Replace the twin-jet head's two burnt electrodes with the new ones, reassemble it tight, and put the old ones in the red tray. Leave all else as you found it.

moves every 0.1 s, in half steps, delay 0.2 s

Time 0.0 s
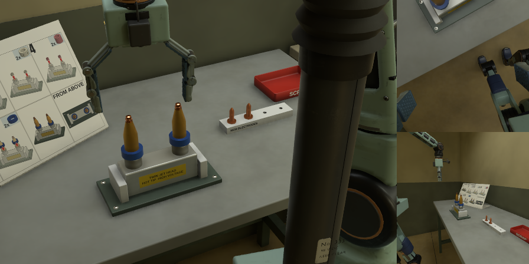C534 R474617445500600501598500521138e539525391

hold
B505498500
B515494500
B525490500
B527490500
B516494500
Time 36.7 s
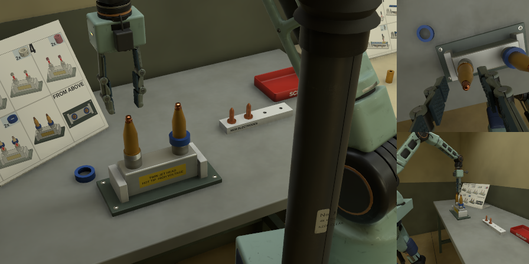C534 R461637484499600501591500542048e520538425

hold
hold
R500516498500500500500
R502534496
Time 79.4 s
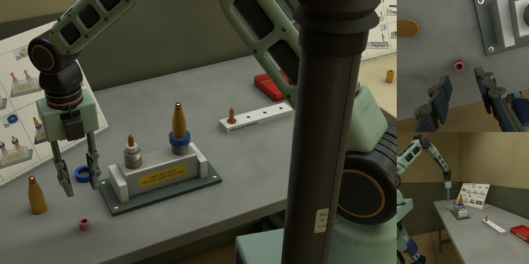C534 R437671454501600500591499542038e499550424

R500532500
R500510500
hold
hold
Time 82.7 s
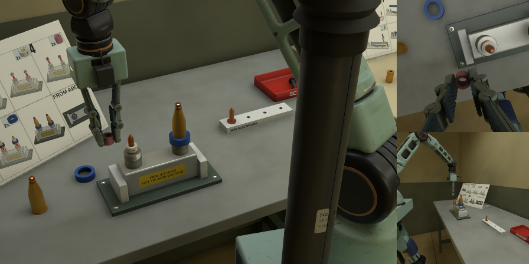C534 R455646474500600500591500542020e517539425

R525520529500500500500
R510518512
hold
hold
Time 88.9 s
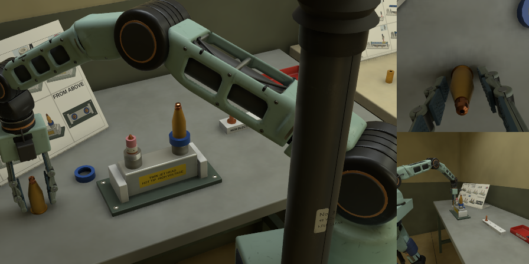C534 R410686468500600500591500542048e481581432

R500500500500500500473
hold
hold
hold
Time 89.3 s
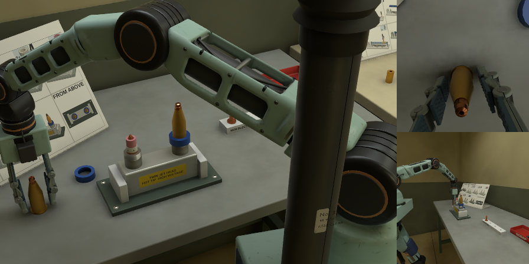C534 R410687468500600500591500542036e481581432

hold
hold
hold
hold
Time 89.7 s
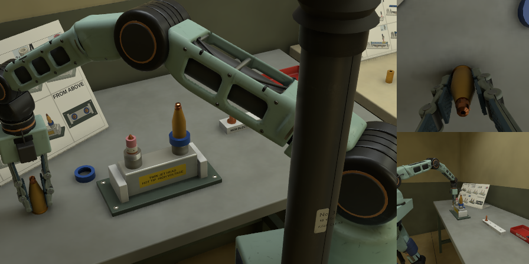C534 R410687468500600500591500542030e481581432

R504478500
R508454502
R524426507
R542416510
R555414514
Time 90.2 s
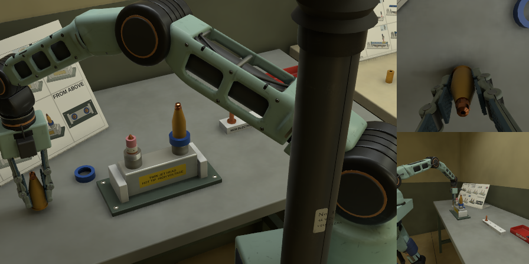C534 R412678469500600501591500542030e485574432

R565420519
R571428519
R575430519
R577434521
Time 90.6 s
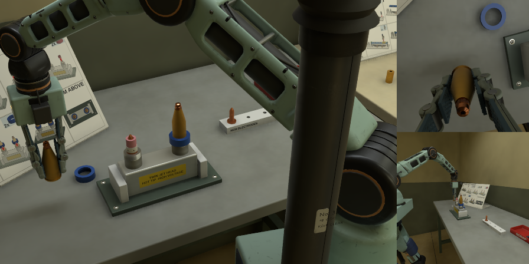C534 R424663472499600501591500542030e496558431

R581440523
R585448524
R587452524
R587464524
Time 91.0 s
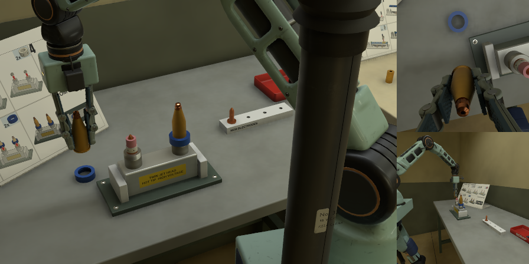C534 R441649476499600501591500542030e510545429

R581482521
R555506514
R528520507
R510516502
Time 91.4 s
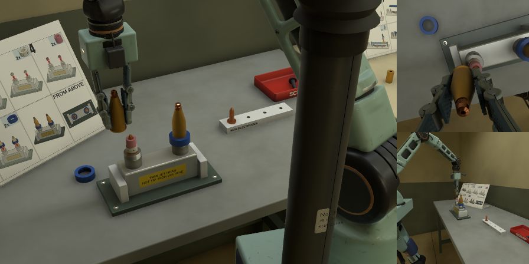C534 R459643481500600501591500542030e520539427

hold
hold
R500500500
R500502500
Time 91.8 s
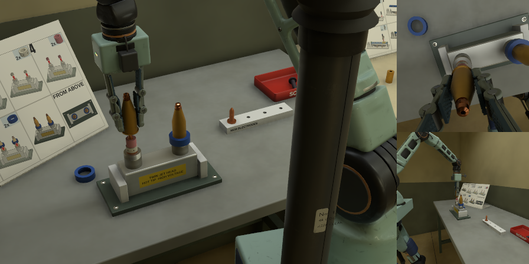C534 R461646482500600500591500542030e519539428

R500516498
R498530498
R498536498
R498530500
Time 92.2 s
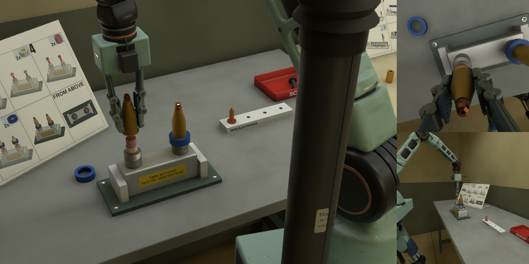C534 R461649481500600500591500542030e518540429

R500516500
hold
hold
hold
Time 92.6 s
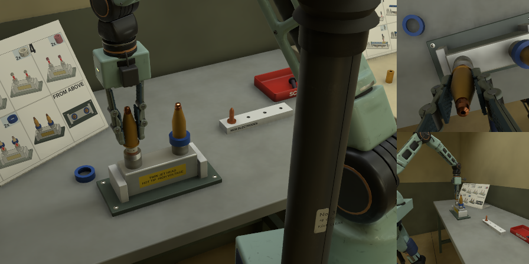C534 R461654481500600500591500542030e517541430

hold
R500502500
hold
hold
R500500500
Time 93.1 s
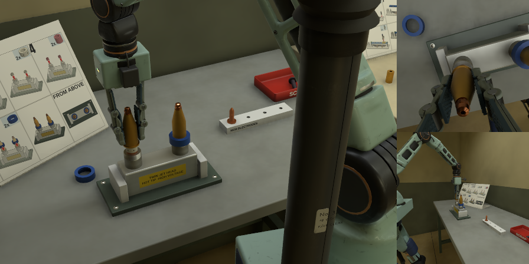C534 R461655481500600500591500542030e517542430

R500502500
R500506500
hold
hold
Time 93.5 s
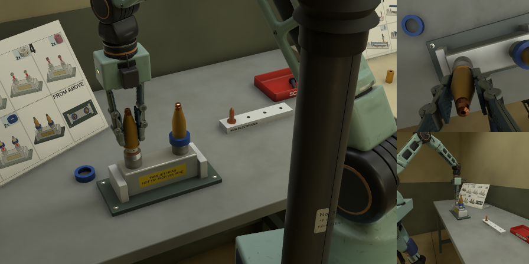C534 R461655481500600500591500542030e517542430

hold
R500506500
R500514500
R500516500
R500512500
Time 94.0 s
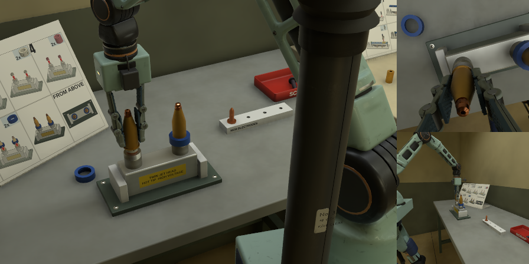C534 R461657481500600500591500542030e516542431

R502506500
hold
R500498500
hold
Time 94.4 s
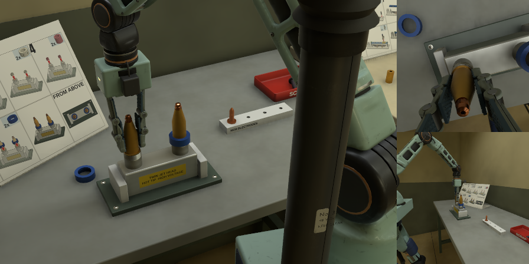C534 R461659481500600500591500542030e516543432

hold
hold
R500500500500500500518
hold
hold
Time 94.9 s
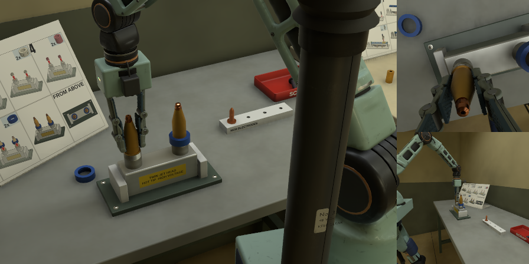C534 R461659481500600500591500542030e516543432

hold
R500490500
R500470500
R500442500
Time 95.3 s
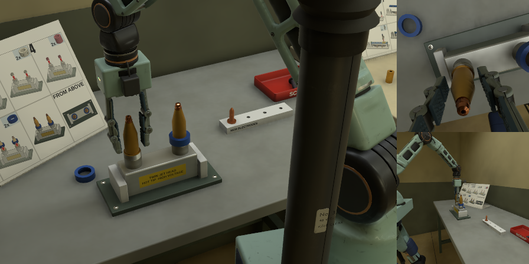C534 R461659481500600500591500542048e516543431

R500420500
R500418504500500500512
R496436510
R487476523
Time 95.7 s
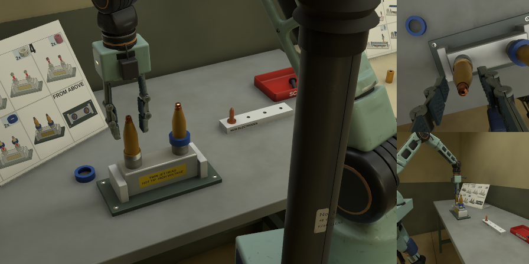C534 R461645482500600501591500542048e520538427

R472518543
R460548554
R450564552
R444572540
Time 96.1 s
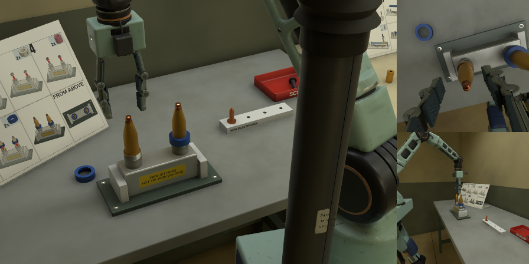C534 R457642488500600500591500542060e515545433

R441578528
R439580518
R438582509
R440584500
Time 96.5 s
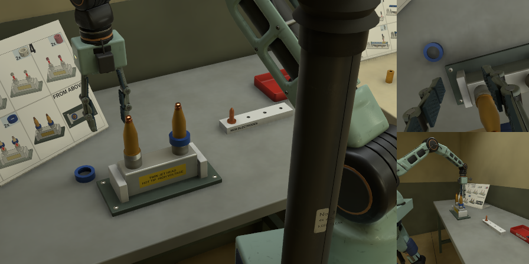C534 R445658496501600500591499542060e504560442

R446586492
R458576490
R476560493
R490536498
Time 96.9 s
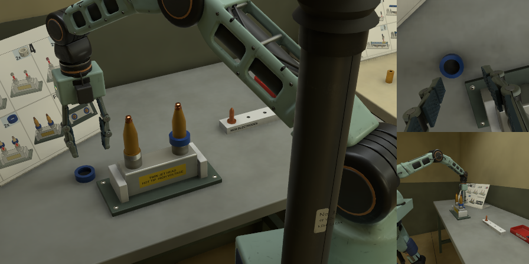C534 R433676496501600500591499542060e494575445

hold
hold
R500500500
hold
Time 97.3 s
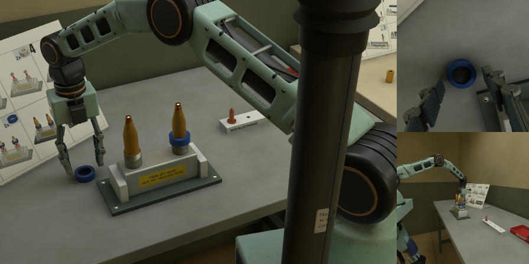C534 R430683495500600500591499542060e493577445

hold
R500516500
R498530502
R498532502
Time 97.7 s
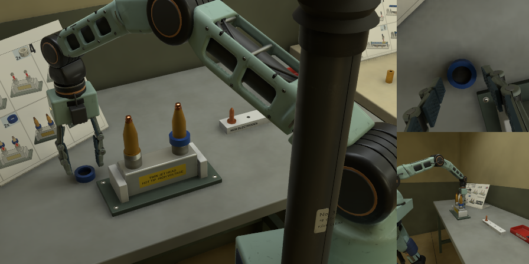C534 R430683495500600501591500542060e492578445

R500522500
hold
R500502500
hold
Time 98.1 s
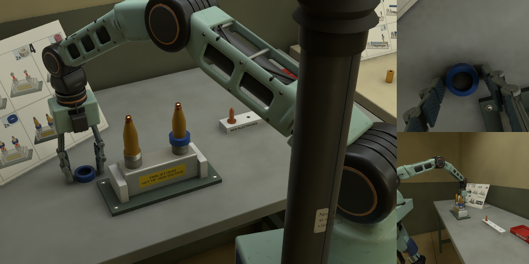C534 R430689496500600500591500542060e492581446

R500500500500500500476
hold
hold
hold
hold
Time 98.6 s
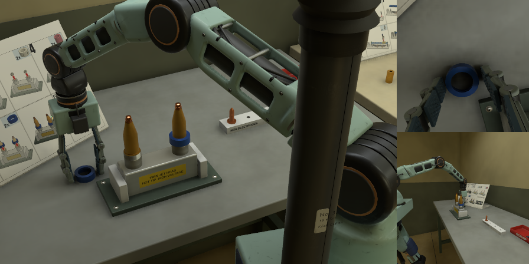C534 R430689496500600500591500542047e492581446

hold
hold
hold
R500478500500478500500
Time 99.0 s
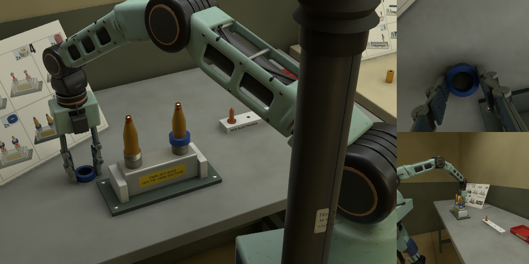C534 R430689496500600500591500542044e492581446

R500452500500450500500
R502434500498424502500
R504428498498406502500
R506422498500398500500
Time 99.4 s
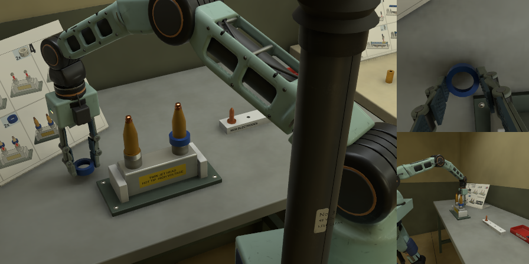C534 R430680495500600500571500570044e495576447

R508420496500396500500
R510420494500394500500
R514424495498396500500
R516424493498396500500
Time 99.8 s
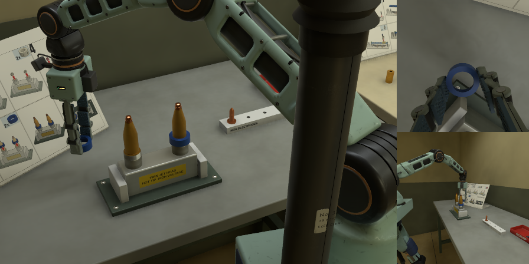C534 R432663495500600501501499600044e502568447

R520426491500396502500
R526428489500394502500
R533430485500396500500
R537436483500398500500
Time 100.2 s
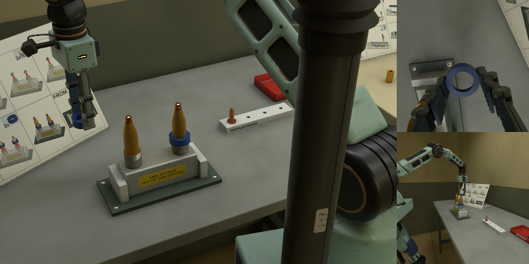C534 R437646493499600500429499571044e510559447

R545440480500396500500
R553450476498396500500
R561464474498396500500
R565484471498396500500e572468497
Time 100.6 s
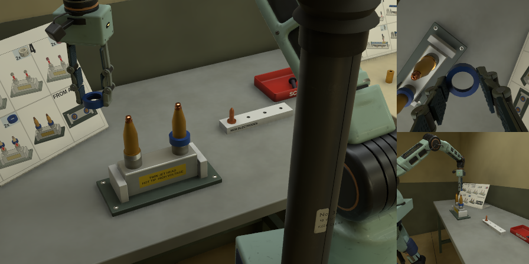C534 R446634488499600501400499500044e522550446

R565502471500398500500
R549520478500412500500
R531532485498430500500
R512524494498462500500
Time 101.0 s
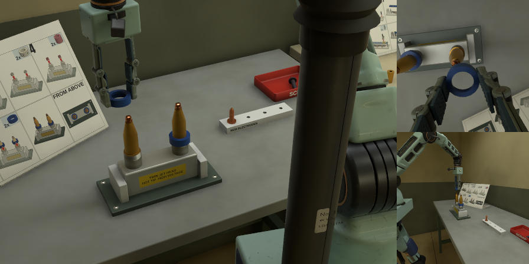C534 R460634482499600501426500433044e537544445

R504508500498488500500
R500500498
hold
hold
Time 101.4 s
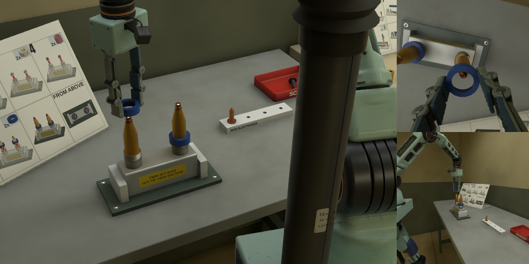C534 R461637482500600499439499421044e538545446

hold
R500514502
R498532504
R498546504
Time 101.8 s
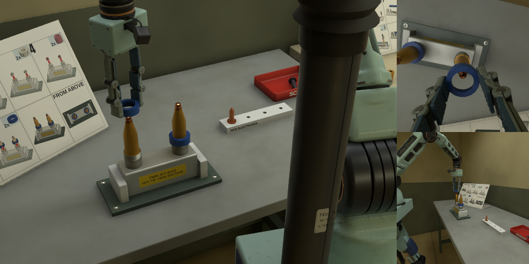C534 R461638482500600499439499421044e538545447

R500554502
R500558500
R500558500
R500558500502500500500
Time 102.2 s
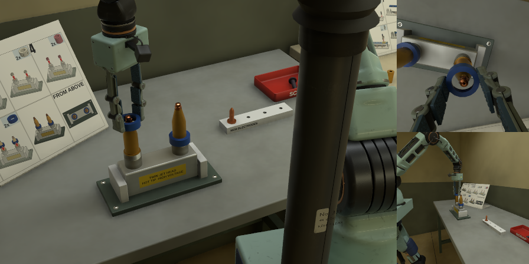C534 R461649482500600499439499421044e536549450

R500554500
R500542500
R500528500
R500514498
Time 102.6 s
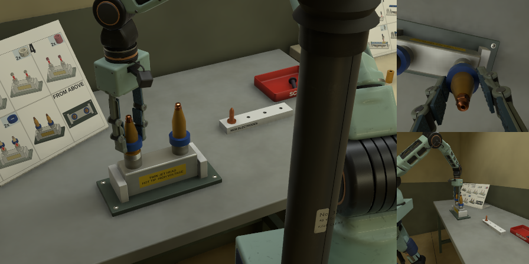C534 R461660482500600500439500421044e534553454

hold
hold
R500500502
R500502502
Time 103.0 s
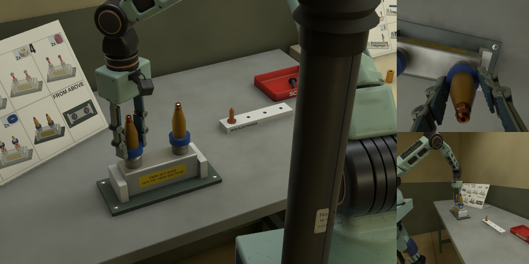C534 R461662482500600500439500421044e534553454

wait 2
R500504502498548500500
R500504502498598500500
R500504502498618498500
R500504500498618498500
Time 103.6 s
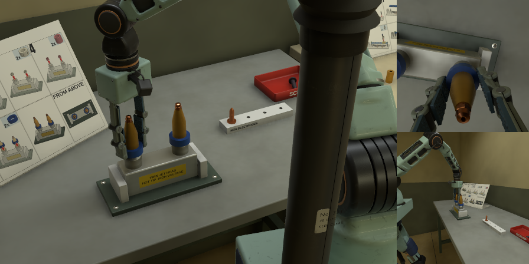C534 R461662482500600500422500437044e532552452

R498504500500618498500
R498504500500618498500
R498504500500618498500
R498504500498618496500
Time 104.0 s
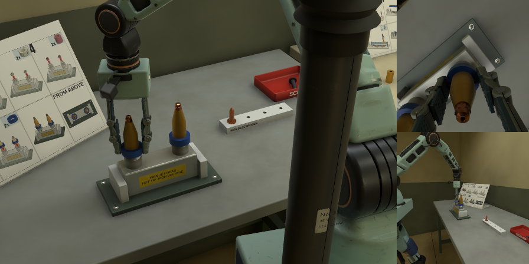C534 R461662482499600500402499520044e527548446

R498504502498618496500
R496504502498616496500
R496504502498618496500
R496504502498618496500
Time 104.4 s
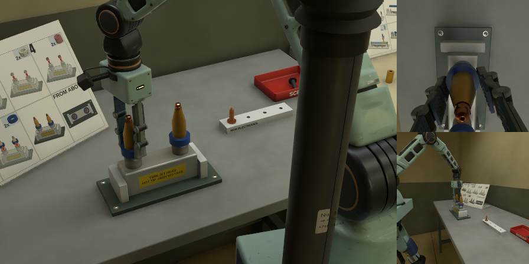C534 R461662482499600501452499588044e522545440

R496504502498616498500
R496504504498618498500
R496504504498618498500
R496504504498616500500
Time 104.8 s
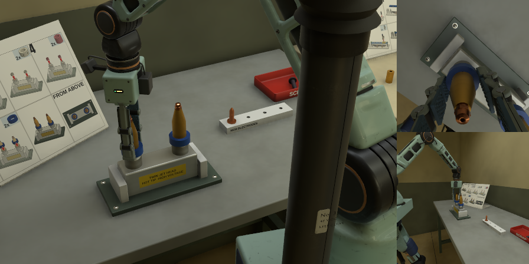C534 R461662482500600501537499593044e517544434

R498504504500616500500
R498504506500620500500
R498504506500620500500
R498504506500618498500
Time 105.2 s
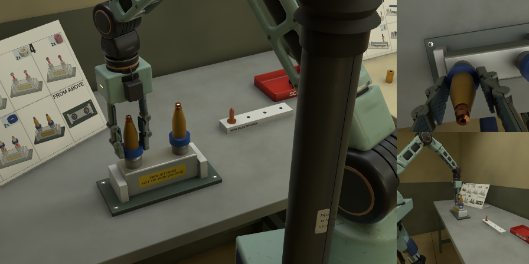C534 R461662482500600500595500532044e512544430

R500504506500618498500
R500504506500616498500
R500504506500616498500
R500504506500618496500
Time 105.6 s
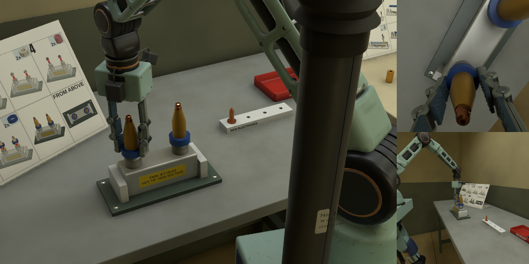C534 R461662482499600500585500447044e507545425

R502504506500616496500
R502504504500616496500
R502504504498620496500
R502504504498620496500
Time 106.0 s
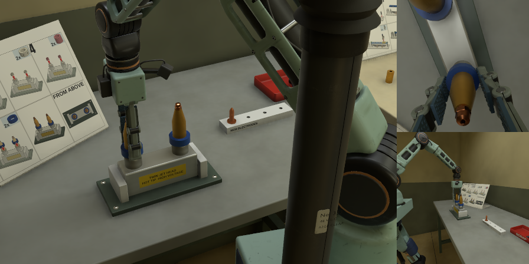C534 R461662482499600500516500401044e502546420

R502504504498616496500
R502502504498608498500
R502502504498568498500
R502502504498526498500
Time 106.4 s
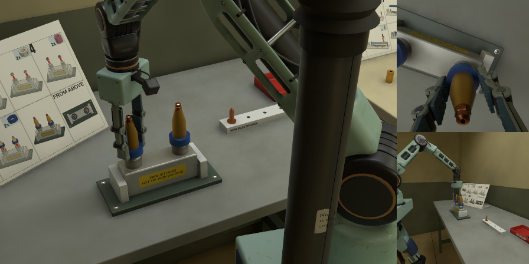C534 R461662482500600500434500425044e497548415

hold
R500502502500502500500
hold
hold
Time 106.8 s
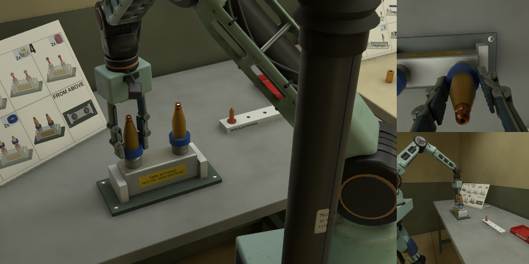C534 R461662482500600500420500440044e496549415

R502502502500500500514
R502502502500500500511
R500502502
hold
R500500500500492500500
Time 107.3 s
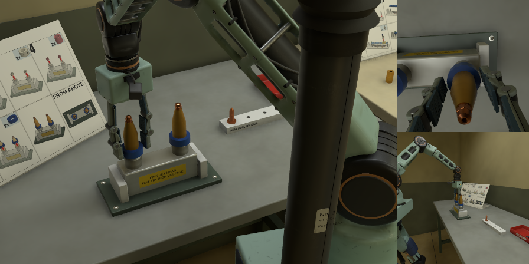C534 R461663482500600500420500440056e496549415

R500500500500452500500
R500500500500408500500
R500500500500386502500
R500500500498384502500
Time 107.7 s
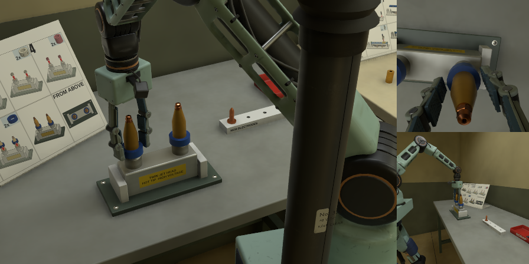C534 R461663482500600500446500416056e498548417

R500500500498384500500
R500500500500384500500
R500500498500384502500
R500500500498384502500
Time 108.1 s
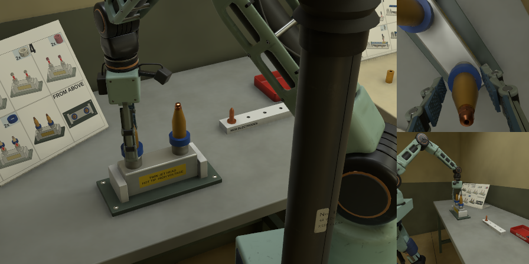C534 R461663482501600500530500405056e503546422

R500500500498386502500
R500500500500386502500
R500500500500384502500
R500500500500386502500
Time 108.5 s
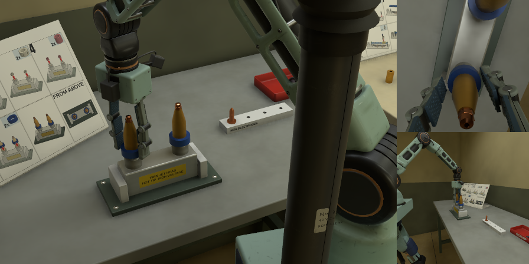C534 R461663482500600500593500462056e509545427

R500500500500382500500
R500500500500384500500
R500500500498384502500
R500500500498384502500
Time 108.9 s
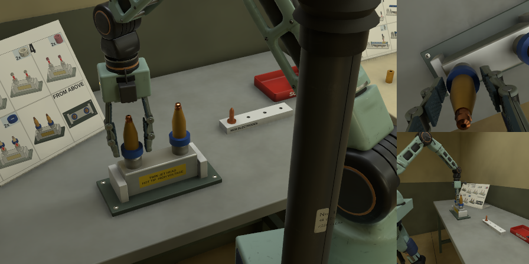C534 R461663482500600501589499546056e514544432

R500500500500386502500
R498500500500384502500
R500500500500386500500
R500500500500386500500
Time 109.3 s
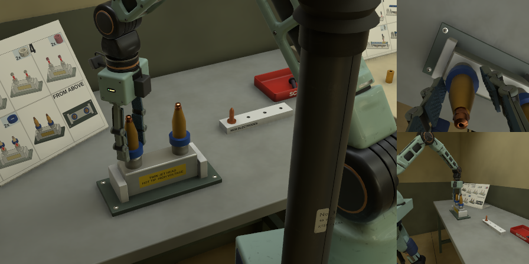C534 R461663482500600500521500598056e519545437

R500498500500386502500
R500500500500384502500
R502500500500386502500
R500500500500384502500
